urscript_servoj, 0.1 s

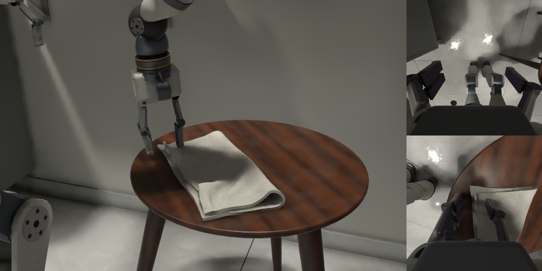R joints 122 64 31 126 -134 -50 45, 265 -314 499, 4 -6 -100, 58 -81 7, 49. L joints 131 24 65 123 88 67 -83, 329 66 653, 0 0 -100, 0 -100 0, 120. Torso joints 321. Camera -475 -666 874, 86 31 -41, 33 -94 -2
servoj([2.1281, 1.1247, 0.5459, 2.2078, -2.3444, -0.8722, 0.7816]) # right
rq_move(151) # right
servoj([2.2867, 0.4177, 1.1323, 2.1454, 1.5382, 1.1736, -1.4497]) # left
rq_move(0) # left
set_torso([0.321])

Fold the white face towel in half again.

servoj([2.1184, 1.1257, 0.5470, 2.2053, -2.3619, -0.8664, 0.7906]) # right
